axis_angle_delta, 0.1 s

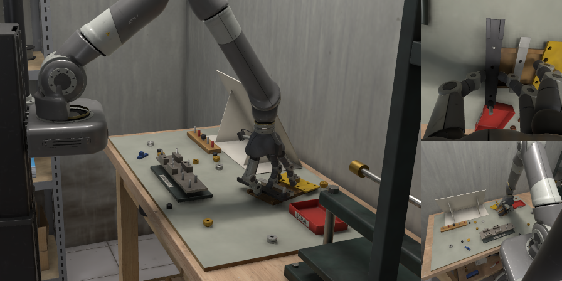R 613 -54 51, 5 3 -100, 90 42 6, 21, tips 0 -23 175, 30 95 176, 0 22 177, -30 95 176. Base. Camera 54 -1498 707, 25 91 -32, 97 -25 3

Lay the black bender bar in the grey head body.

position: 0.0 0.0 1.3; gripper: 0.7; thumb: 0.0 2.2 -0.9; index: 0.0 0.1 0.0; middle: 0.0 -3.5 -1.7; ring: 0.0 0.1 0.0
